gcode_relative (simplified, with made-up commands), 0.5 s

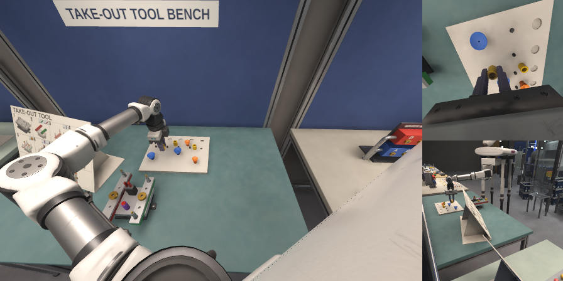R 802 -93 86, 1 -1 -100, 86 -52 1, 20. Base. Camera 242 -40 628, 62 -35 -70, -49 -87 0

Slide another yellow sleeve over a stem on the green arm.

G91 G1 X-79.8 Y53.0 Z53.0 A0.3 B0.2 C0.0 S0.0
